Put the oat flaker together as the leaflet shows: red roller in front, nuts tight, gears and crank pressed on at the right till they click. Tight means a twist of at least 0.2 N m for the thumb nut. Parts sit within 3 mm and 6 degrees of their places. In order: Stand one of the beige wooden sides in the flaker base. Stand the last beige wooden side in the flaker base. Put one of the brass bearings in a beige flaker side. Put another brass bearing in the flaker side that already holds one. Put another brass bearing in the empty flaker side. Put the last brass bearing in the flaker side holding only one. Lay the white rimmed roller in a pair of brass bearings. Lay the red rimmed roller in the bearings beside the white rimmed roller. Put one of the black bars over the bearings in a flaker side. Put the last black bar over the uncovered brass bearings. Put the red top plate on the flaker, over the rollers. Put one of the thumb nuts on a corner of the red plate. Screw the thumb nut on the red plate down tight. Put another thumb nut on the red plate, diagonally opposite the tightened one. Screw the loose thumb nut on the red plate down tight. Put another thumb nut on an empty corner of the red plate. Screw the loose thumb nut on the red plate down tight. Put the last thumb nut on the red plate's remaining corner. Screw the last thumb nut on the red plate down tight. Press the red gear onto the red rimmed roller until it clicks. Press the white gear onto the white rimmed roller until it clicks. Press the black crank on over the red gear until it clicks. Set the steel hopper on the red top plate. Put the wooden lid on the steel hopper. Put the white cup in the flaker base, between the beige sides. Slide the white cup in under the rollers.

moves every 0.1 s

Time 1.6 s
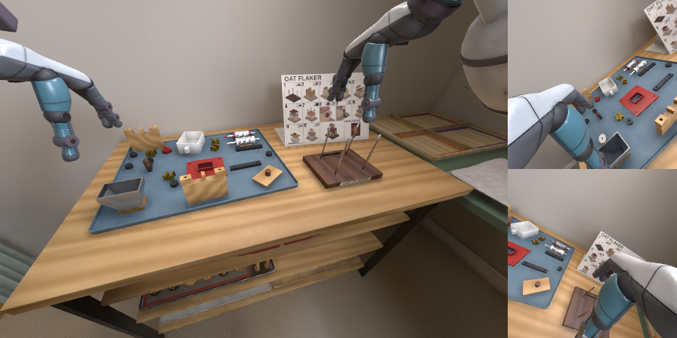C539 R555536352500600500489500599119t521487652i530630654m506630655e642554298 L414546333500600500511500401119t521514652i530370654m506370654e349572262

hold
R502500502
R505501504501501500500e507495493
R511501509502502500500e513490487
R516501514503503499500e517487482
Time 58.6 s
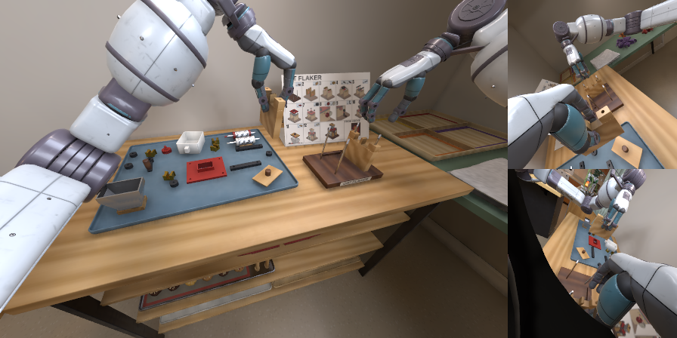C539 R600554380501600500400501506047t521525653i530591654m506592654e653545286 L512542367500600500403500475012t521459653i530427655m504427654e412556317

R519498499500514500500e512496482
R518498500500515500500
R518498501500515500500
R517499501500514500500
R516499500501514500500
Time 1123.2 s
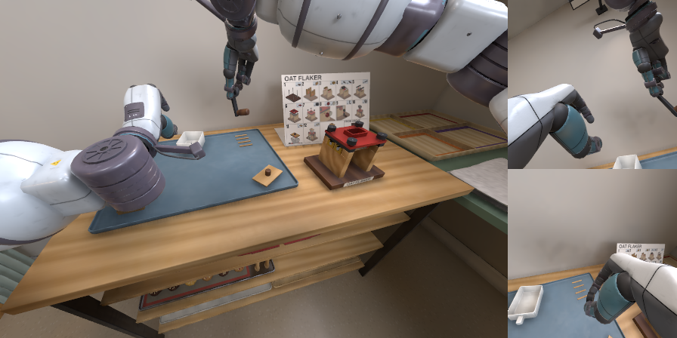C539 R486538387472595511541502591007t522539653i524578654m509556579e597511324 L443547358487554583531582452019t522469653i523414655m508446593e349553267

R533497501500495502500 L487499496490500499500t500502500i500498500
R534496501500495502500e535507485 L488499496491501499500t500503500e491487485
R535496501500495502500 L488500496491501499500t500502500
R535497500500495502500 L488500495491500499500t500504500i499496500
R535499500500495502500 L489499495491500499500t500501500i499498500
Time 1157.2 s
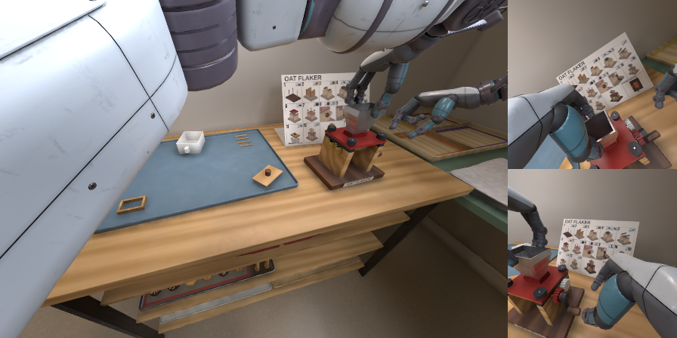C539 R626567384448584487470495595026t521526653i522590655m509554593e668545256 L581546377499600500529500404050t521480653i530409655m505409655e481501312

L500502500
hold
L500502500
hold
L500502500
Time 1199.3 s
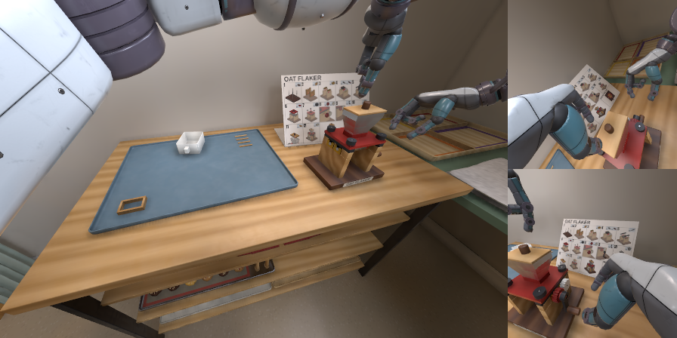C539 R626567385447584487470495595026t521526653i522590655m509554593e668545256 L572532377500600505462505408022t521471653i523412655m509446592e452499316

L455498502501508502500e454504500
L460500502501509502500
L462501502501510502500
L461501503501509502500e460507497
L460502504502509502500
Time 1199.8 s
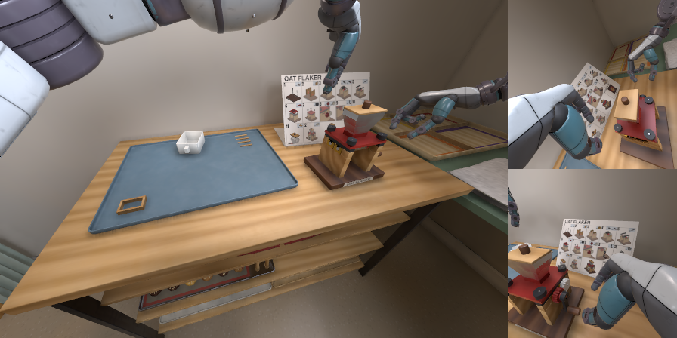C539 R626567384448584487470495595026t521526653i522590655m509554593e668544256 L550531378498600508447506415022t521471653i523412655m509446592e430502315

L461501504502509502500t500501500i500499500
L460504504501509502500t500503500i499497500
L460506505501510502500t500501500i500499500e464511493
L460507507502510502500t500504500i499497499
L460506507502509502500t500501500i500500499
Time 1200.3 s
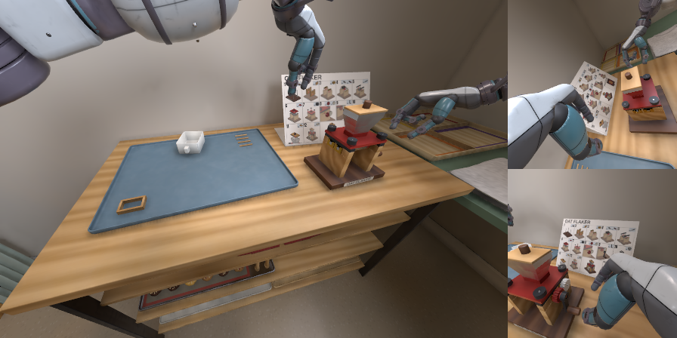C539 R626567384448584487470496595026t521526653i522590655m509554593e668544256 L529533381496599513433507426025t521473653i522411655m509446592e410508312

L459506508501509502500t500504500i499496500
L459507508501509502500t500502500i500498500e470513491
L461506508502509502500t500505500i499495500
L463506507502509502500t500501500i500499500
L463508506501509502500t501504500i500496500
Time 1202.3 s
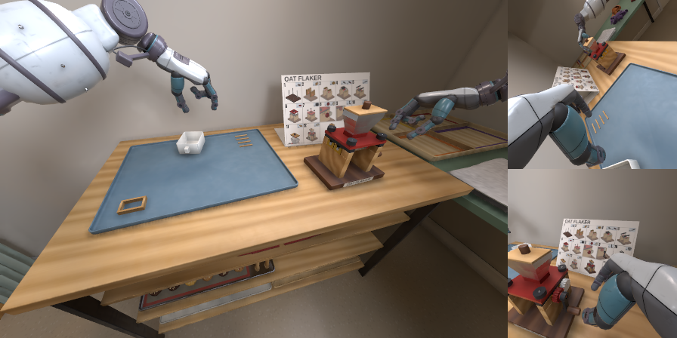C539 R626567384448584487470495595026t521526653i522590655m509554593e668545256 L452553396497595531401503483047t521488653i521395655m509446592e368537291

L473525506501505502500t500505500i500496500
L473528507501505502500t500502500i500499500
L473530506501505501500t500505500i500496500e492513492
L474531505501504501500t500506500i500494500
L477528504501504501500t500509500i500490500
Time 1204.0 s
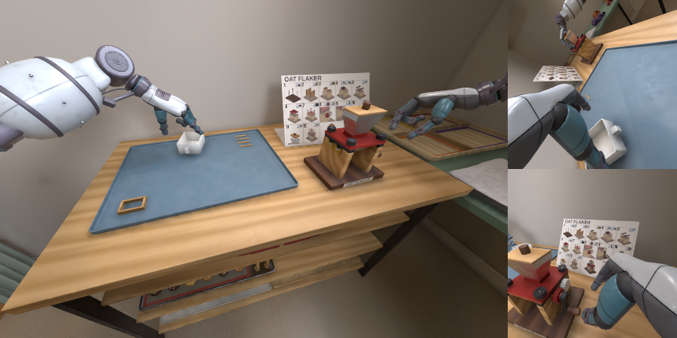C539 R626567385448584487470495595026t521526653i522590655m509554593e668545256 L432577400499594534400500497083t521512653i525375655m507441620e363550286

Lm499437534
Lm500455511
Lm500479500
hold
hold
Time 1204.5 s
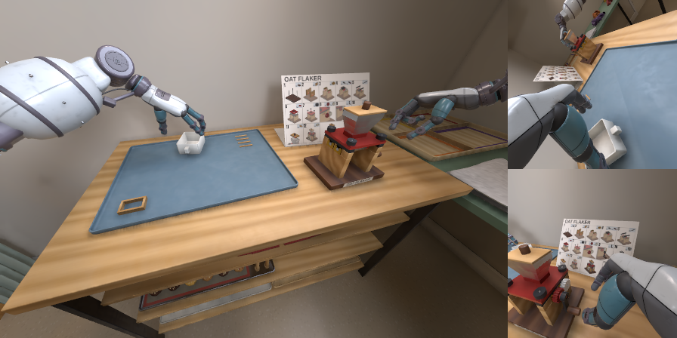C539 R626567385448584487470495595026t521526653i522590655m509554593e668545256 L432577400499594534400500497119t521514652i530371654m506371654e363550286

hold
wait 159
L500501501
L501503502
L501506503
L502508503501500500500
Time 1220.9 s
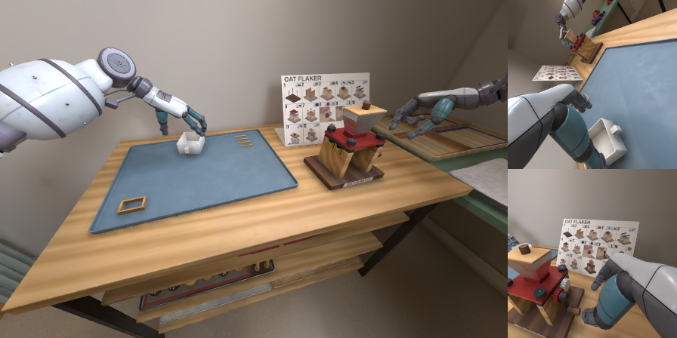C539 R626567385448584487470495595026t521526653i522590655m509554593e668545256 L432578401499594534400500497119t521514652i530371654m506370654e363550287

L502511504
L502513504t500499500i501500500m500501500e501502501
L502514505
L501513505t500498500i500501500m500502500
L500513505t500499501
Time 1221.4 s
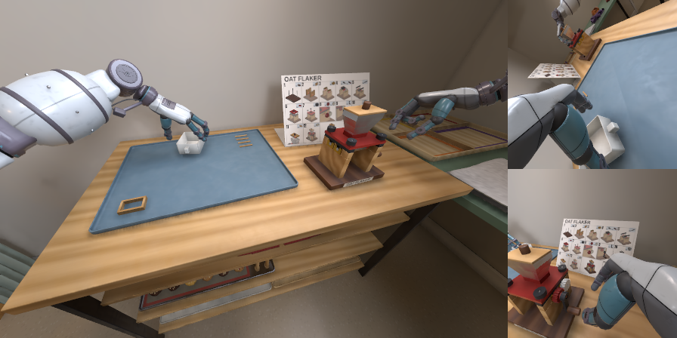C539 R626567385448584487470495595026t521526653i522590655m509554593e668545256 L433584403499594534400500497119t521512652i530374655m506371654e364552287

L499513505t500498501i499500500m500503501
L499512505i500497499
L500512505t500497501m500502500
L500511504t500497501m500500499
L500510503t500494502i500499500m500501500
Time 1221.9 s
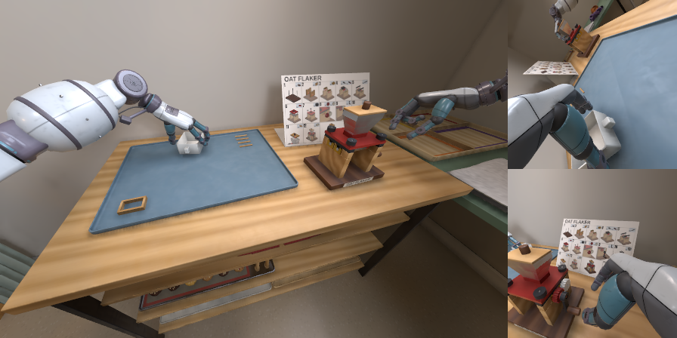C539 R626567385448584487470495595026t521526653i522590655m509554593e668545256 L432591406499594534400500497113t521509653i530377656m506374654e365556288

L499506502t500498500m500502500
L499504501t500501500i500497499m500501500
Lt500497500i500501500m500503500
Lt500501499i500500499m500501500
Lt500499500i501500500m500501500
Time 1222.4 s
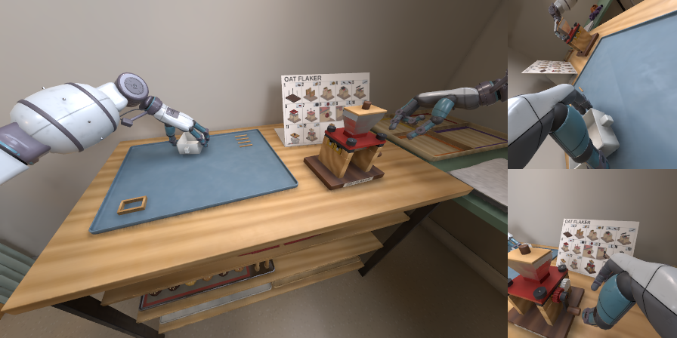C539 R626567385448584487470495595026t521526653i522590655m509554593e668545256 L432593406499594535400500497108t522505654i530376655m506376654e366557289

Lt500502499i500500499
Lt500498500i500502500m500502500
Lt500497500i500505500m500504500
L501501501i500501500m500502500
L501502500t500493501i500504501m500503500
L500502500t500498500i500502500m500503500
Lt500497500i500504500m500505500
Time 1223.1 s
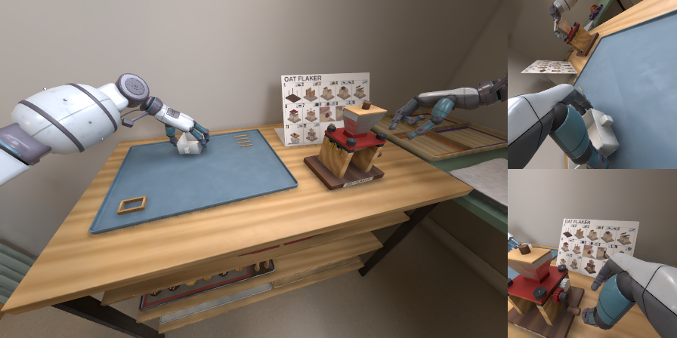C539 R626567385448584487470495595026t521526653i522590655m509554593e668545256 L432593406499594535400500497099t522500654i530381655m506381654e366557289

Lt500498499m500505500
Lt500497499i500503499m500505500
Lt500496500i500504500m500505500
Lt500494500i500504500m500505500
Lt499494500i500506500m500505500
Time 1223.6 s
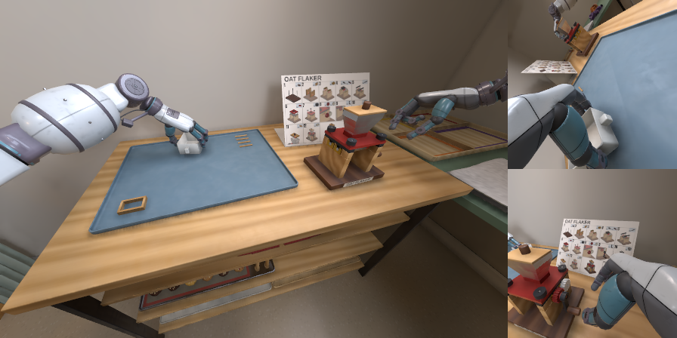C539 R626567385448584487470495595026t521526653i522590655m509554593e668545256 L432593406499594535400500497088t522496653i530386655m506389654e366557289

Lt500495500m500505500
Lt500501500i500505500m499500500
Lt500494500i500502500m500501500
Lt500487501i500505501m500503500
Lt500482501i500507501m500505500
Lt500484500i500508500
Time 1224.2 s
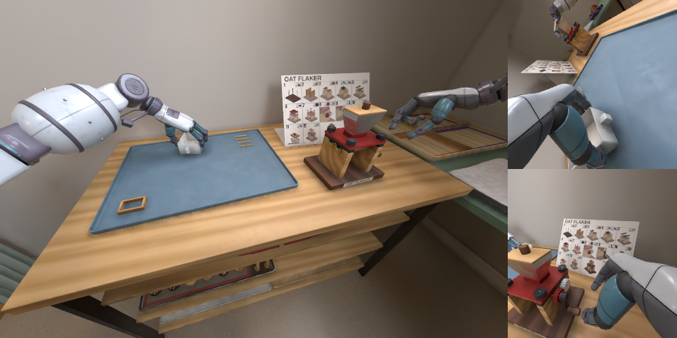C539 R626567385448584487470495595026t521526653i522590655m509554593e668545256 L432593406499594535400500497083t521493653i530389655m506389655e366557289

Li500510500m500506500
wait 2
L500499499
L501497499
L502494498
L502491498
L501488498e498492500
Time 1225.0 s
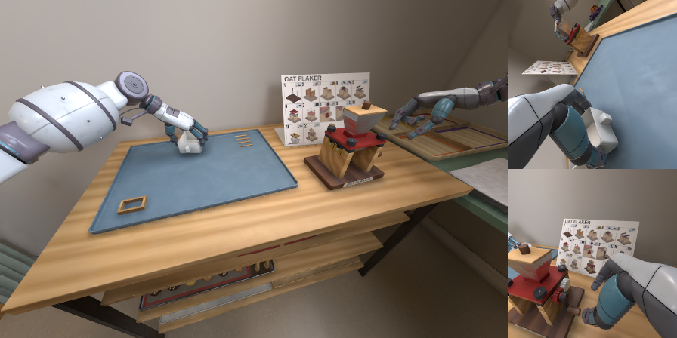C539 R626567385448584487470495595026t521526653i522590655m509554593e668545256 L433591406499594535400500497083t521493653i530390655m506389655e366556288

L500487498
L500486498
L500486499
L501487499
L502490498
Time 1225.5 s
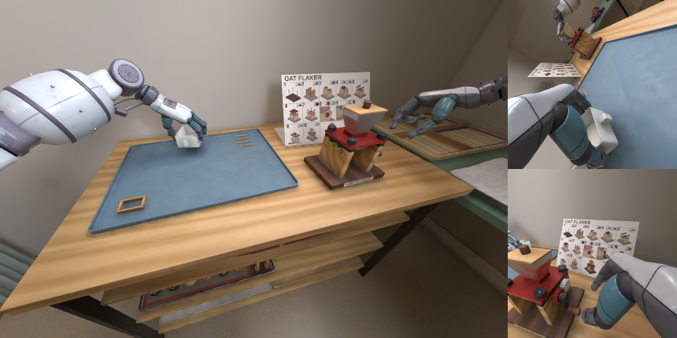C539 R626567384448584487470495595026t521526653i522590655m509554593e668544256 L433584405499594535400500497083t521493653i530390655m506389655e365552288

L502493498
L500496499
hold
hold
hold
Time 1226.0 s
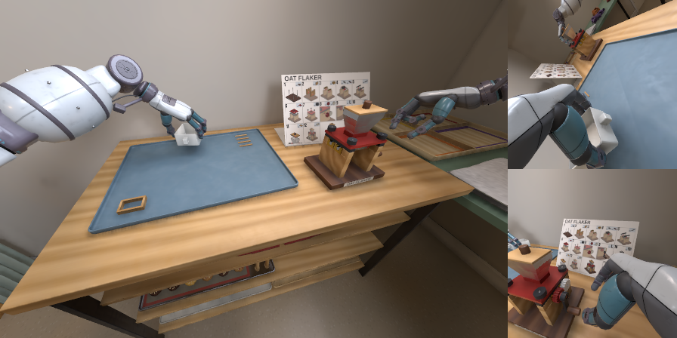C539 R626567384448584487470495595026t521526653i522590655m509554593e668544256 L433582404499594535400500497083t521493653i530390655m506389655e365551288

L504499497
L509499494500499500500
L514498491
L519497489500498500500e497496497
L525494486500498500500
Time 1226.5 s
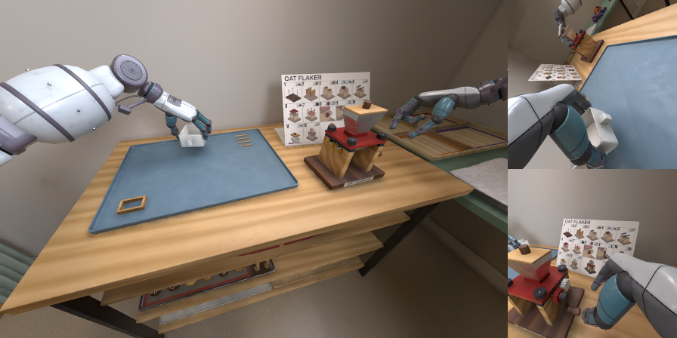C539 R626567384448584487470495595026t521526653i522590655m509554593e668545256 L440581400498594535400500494083t521493653i530390655m506389655e364551288

L528492483500498500500
L529492481500498500500
L529492480501497500500
L530493481e499493499
L530494482500498499500
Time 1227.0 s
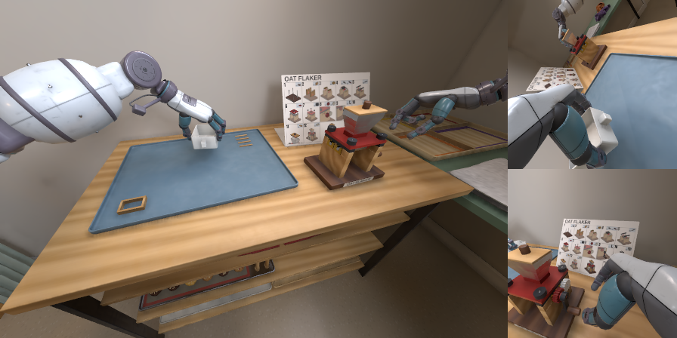C539 R626567384448584487470495595026t521526653i522590655m509554593e668545256 L456577391496594535400499490083t521493653i530390655m506389655e363549287

L529495481500498499500
L528498480500498499500
L527498479500498500500
L526499478500498500500e501495501
L526500476500498499500
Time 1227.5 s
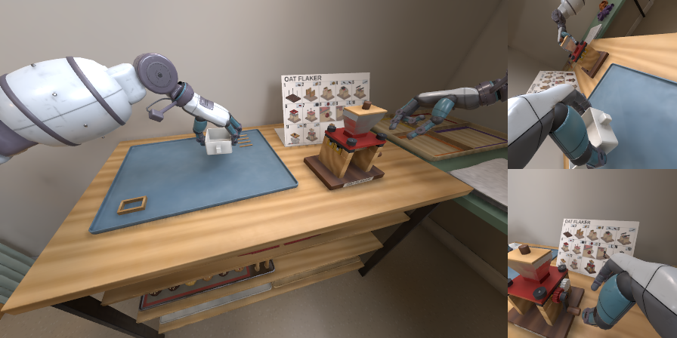C539 R626567385448584487470495595026t521526653i522590655m509554593e668545256 L470577380494593535401499486083t521493653i530390655m506389655e364547288

L525501473t502485500i499510500
L526503472499499500500
L526501473500498500500e504495504
L527500473
L526499472500499499500
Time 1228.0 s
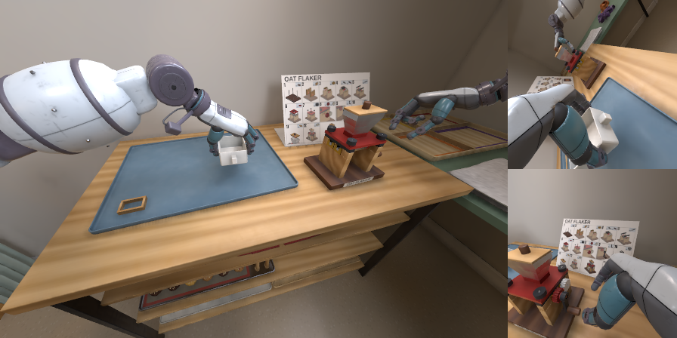C539 R626567384448584487470496595026t521526653i522590655m509554593e668545256 L484577365494593535401500483083t523493653i529390655m506390655e365545289

L525500471499499499500e505495505
L525501471500498500500t499485499m501506499
L527504471500498500500
L527505471
L525504470500499500500
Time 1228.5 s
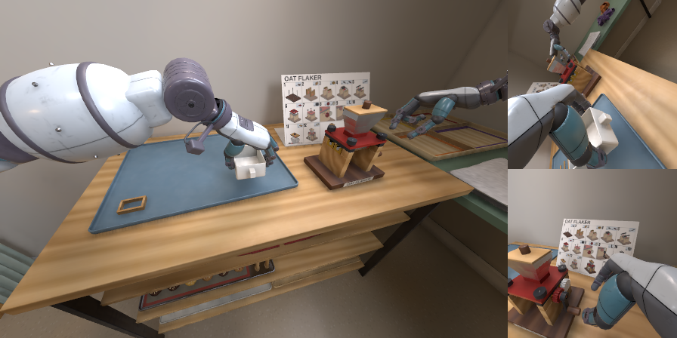C539 R626567384448584487470495595026t521526653i522590655m509554593e668544256 L498578350493594535402500480083t522493653i529390654m506390655e369544293

L524502470500498500500
L525500471e514494512
L526500474499498500500
L528501476
L529502477500498500500
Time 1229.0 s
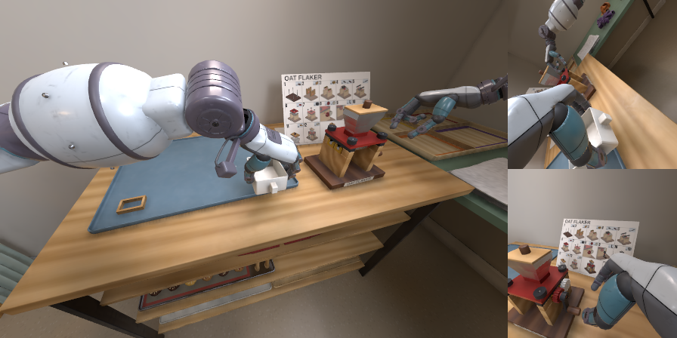C539 R626566384448584487470495595026t521526653i522590655m509554593e668544256 L512578336491594534403500476083t522493653i529390654m506390654e377541300

L528502478
L528501480500498500500
L528501483e527495516
L528501485500498500500
L528501487
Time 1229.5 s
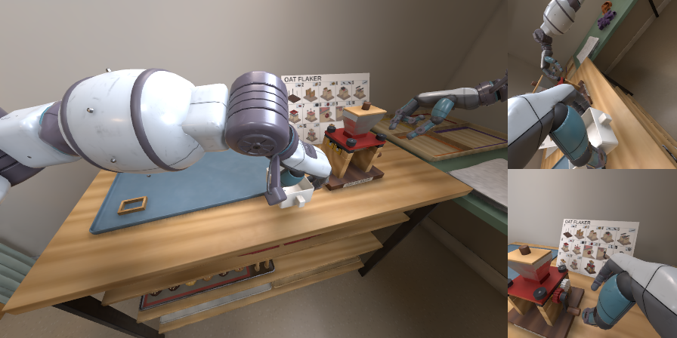C539 R626568385448584487470495595026t521526653i522590655m509554593e668545257 L527580327490594534404499473083t522493653i529390654m506390654e392540309

L528503489501499500500
L529502494501499499500
L530503497500498499500e532497514
L531503499500499500500
L532503500
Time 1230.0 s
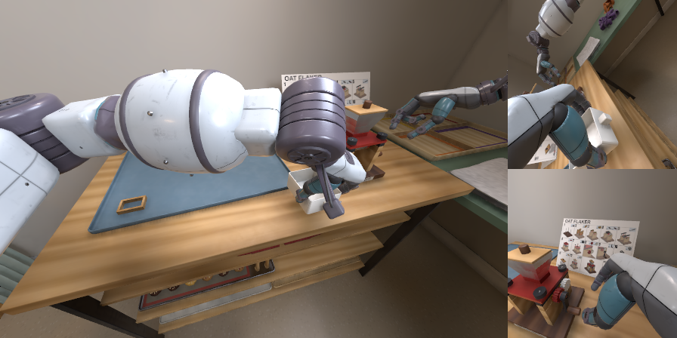C539 R626567384448584487470496595026t521526653i522590655m509554593e668544256 L542581324489593534404500471083t522493653i529390654m506390654e408539317

L533502502
L533503502
L534502502
L535502502e535498507
L535502503
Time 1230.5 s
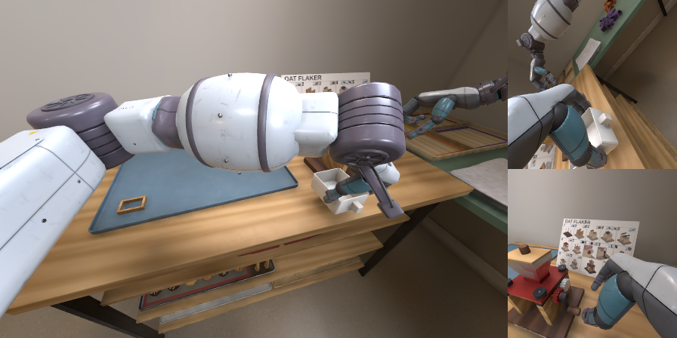C539 R626567385448584487470495595026t521526653i522590655m509554593e668545256 L560583326489594534404499471083t522493653i529390654m506390654e427540322

L535501503
L535503502
L535503503e534499503
L535504506
L534504509e531489501
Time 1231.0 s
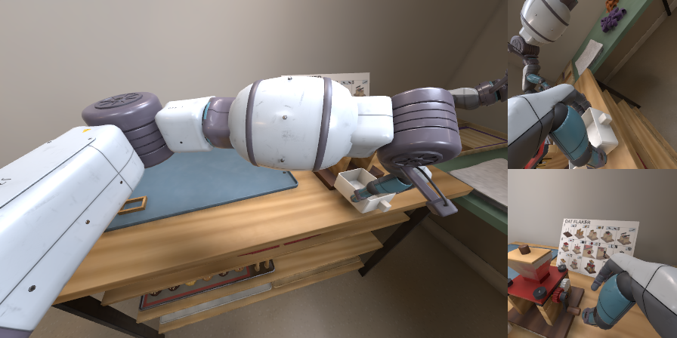C539 R626567385448584487470495595026t521526653i522590655m509554593e668544256 L579585328489594534404499471083t522493653i529390654m506390654e445540324

L532505511e528480499
L530504514
L524502516
L518503515e516502499
L512500514
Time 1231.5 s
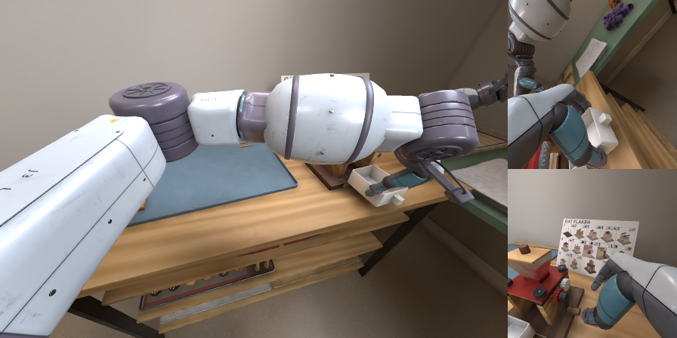C539 R626568385448584487470495595026t521526653i522590655m509554593e668545256 L592587336489593534404499471083t522493653i529390654m506390654e458536324

L507499510
L502500505
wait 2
L500500500
hold
L501500501
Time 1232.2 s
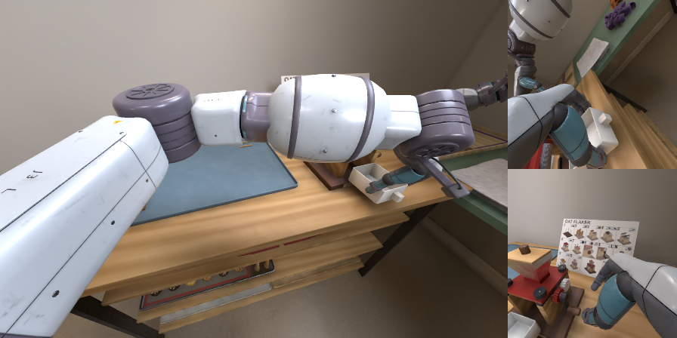C539 R626568385448584487470495595026t521526653i522590655m509554593e668545256 L593587338490593534404500471083t522493653i529390654m506390654e459536324

L500500502
L499500503
L498501504
L498501505
L498501505
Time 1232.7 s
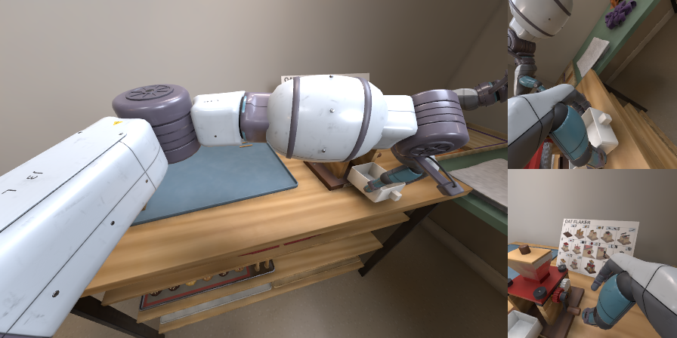C539 R626568385448584487470495595026t521526653i522590655m509554593e668545256 L593588339490593534404500471083t522493653i529390654m506390654e459537324

L499501505
L499501505501500499500t499485500i501509500
L498501506
L498501505
L498501505
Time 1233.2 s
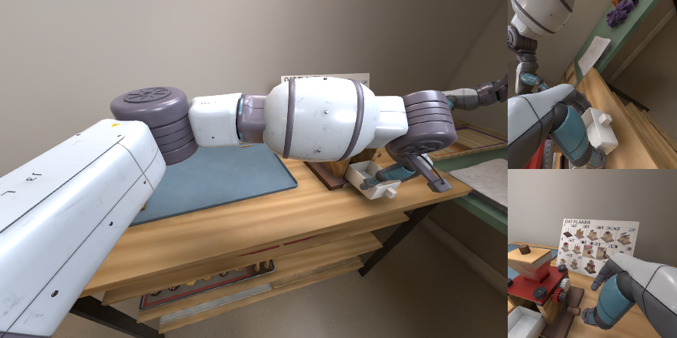C539 R626568385448584487470495595026t521526653i522590655m509554593e668545256 L592588342490593535404501471083t521493653i530390654m507390654e458538324

L499501505
L498501505
L498500505
L498500506
L499500506t501484500m499506499
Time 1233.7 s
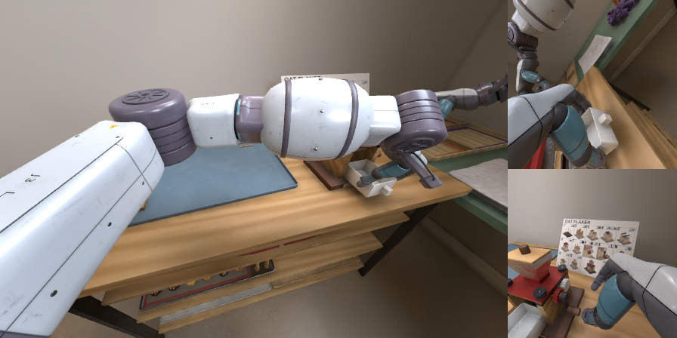C539 R626568385448584487470495595026t521526653i522590655m509554593e668545256 L591588345490593535404501471083t521494653i530390654m507390654e457538324

L499500506e499497500
L498500506
L498501505
L498501505
L498500506
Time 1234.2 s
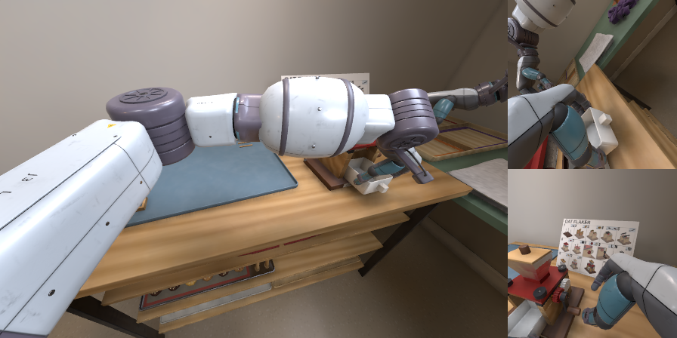C539 R626568385448584487470495595026t521526653i522590655m509554593e668545256 L590589348490593535404501471083t521494653i530390654m506390654e456538324

L498500506
L498500506
L498500506
L497500506t502484500i499508500
L497500506
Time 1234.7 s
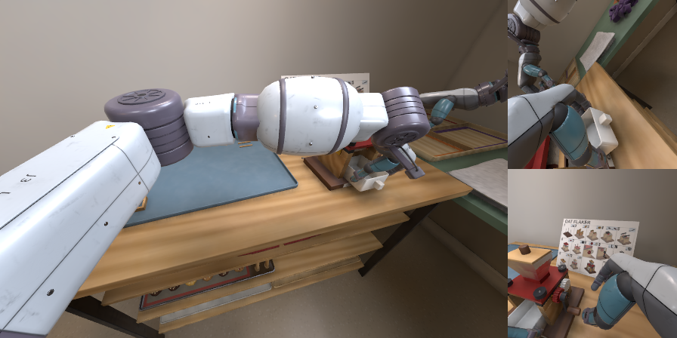C539 R626568385448584487470495595026t521526653i522590655m509554593e668545256 L589589351490593535404501471083t521493653i530390654m506390654e455538324

L498500506
L499501505
L500501503
L500501502
hold
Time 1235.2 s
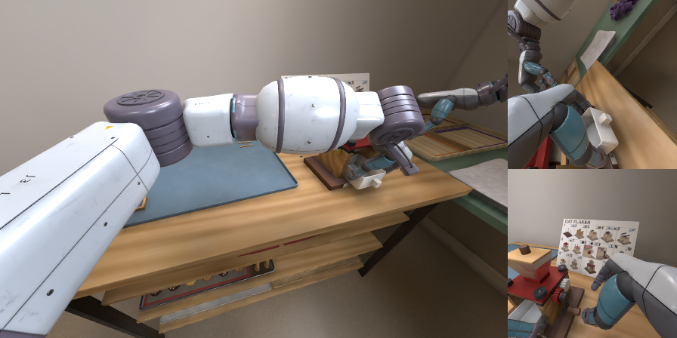C539 R626568385448584487470495595026t521526653i522590655m509554593e668545257 L589589353490593535404501471083t522493653i529390654m506390654e454539324

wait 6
Lt500487500i500508501m500504500
Lt500494500i500503500m500502500
Lt500501500i500499500m500499500
hold
Lt500501500
Lt500501500i500499500m500499500
Lt500502500i500498500m500498500
Lt500506500i500494500m500494500
Lt500509500i500492500m500491500
Lt500510500i500490500m500490500
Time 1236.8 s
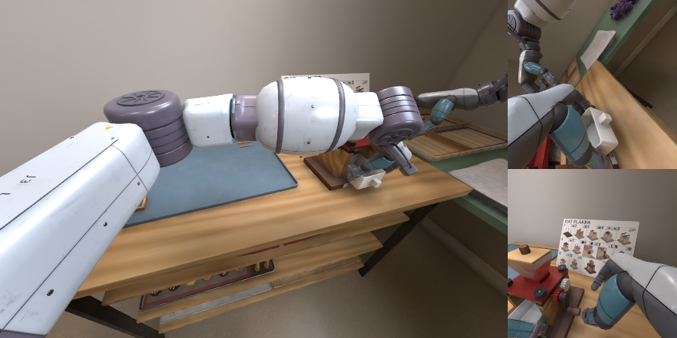C539 R626568385448584487470495595026t521526653i522590655m509554593e668545256 L589589354490593535404501471098t522501653i529383654m506383654e454539324

Li500494500
hold
hold
L500499499
L501499496501500501500
L502497493502500501500
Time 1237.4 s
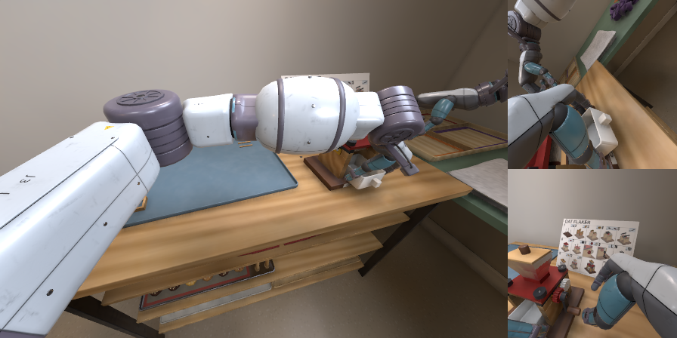C539 R626568385448584487470495595026t521526653i522590655m509554593e668545256 L589589353490593535404501471111t522508653i529377654m505376654e454538324

L503496490503500501500
L504496488504500501500e506489499
L506496486504500501500
L507497485504500502500
L506499484505499502500
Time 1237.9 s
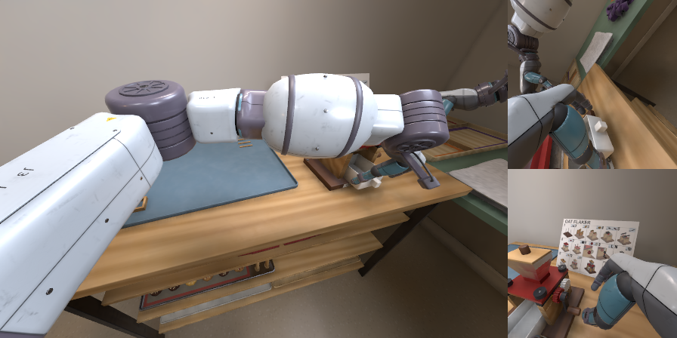C539 R626568385448584487470495595026t521526653i522590655m509554593e668545257 L591587347488590541404501471111t522508653i529377654m505376654e458535324

L505500484505499502500
L504501484505500502500
L504501486505500502500
L503501487504500501500
L503501491503500501500
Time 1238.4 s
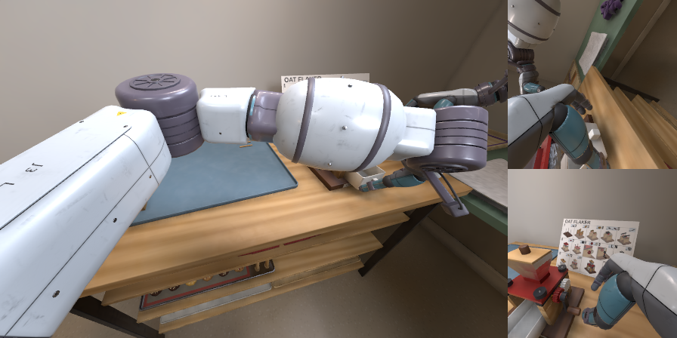C539 R626568385448584487470495595026t521526653i522590655m509554593e668545257 L593587339485586549405501470111t522508653i530377654m505376654e463532323

L502501494
L501501497
hold
hold
hold
hold
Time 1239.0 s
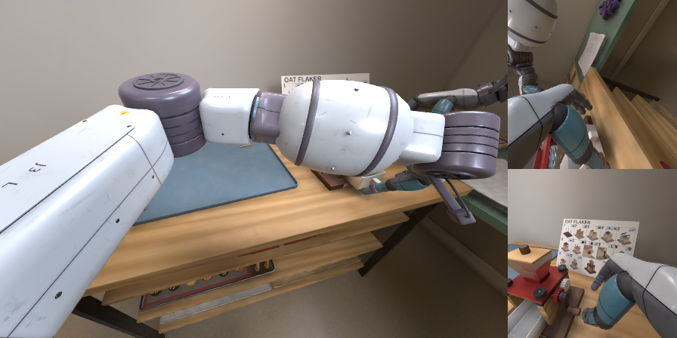C539 R626568385448584487470495595026t521526653i522590655m509554593e668545257 L594588338484585550405500470111t522508653i529377654m505376654e464532323

Lt499501500i498499500m500515499
Lt500503500i496496500m501545485
Lt500505499i494495499m502563458
Lt500505499i494496499m502550449
Li496498499m502523461
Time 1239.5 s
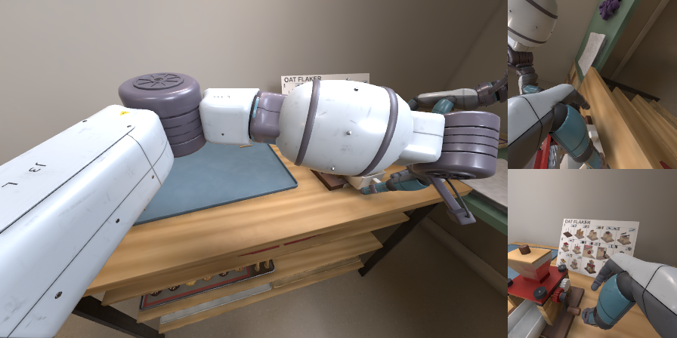C539 R626568385448584487470495595026t521526653i522590655m509554593e668545257 L594588338484585550405500470086t521513652i523371653m508443608e464532323

Lm501506482
Lm501503491
Lm500501493
Lt500497501i500503501m500500495
Lt500499500i500501500
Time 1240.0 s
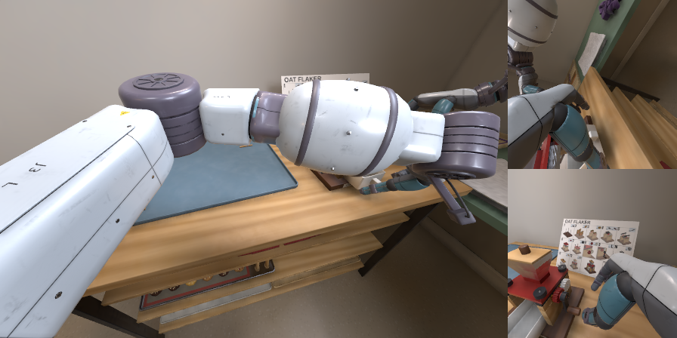C539 R626568385448584487470495595026t521526653i522590655m509554593e668545256 L594588338484585550405500470084t521513652i522372653m508446593e464532323

L500499501t500495501i500505501m500500498
L500499502t500499500i500501500m500499500
L500500503t500497501i500503501e500496500
L500501504t500495501i500505501m500500501
L499501504t500491501i500509501
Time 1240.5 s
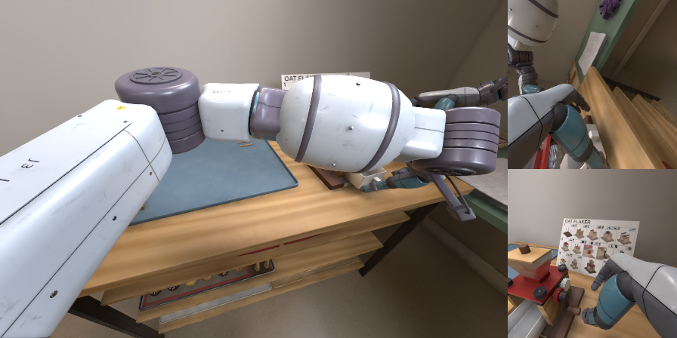C539 R626567384448584487470495595026t521526653i522590655m509554593e668545256 L594586339484585550405500470075t521507653i522378655m508445593e464530323

L499500504501499500500t500489500i499511500
L498500503t500490500i500510500
L498500503t500491500i500510500
L498501504t500490500i500510500
L498501504t500490500i500504500
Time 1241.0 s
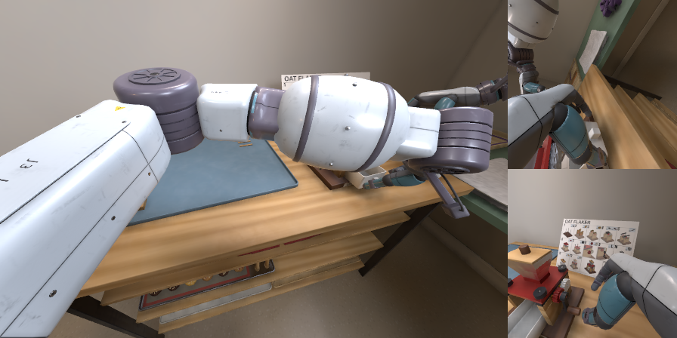C539 R626567384448584487470495595026t521526653i522590655m509554593e668544256 L593587341484585551405500469050t522491654i522395655m508446593e463530323

L499501504t500491500i500504500
L499500503t500491500i500505500
L499501502t500491500i500507500
L499501502t500491500i500509500
L499502503t500491500i500510500
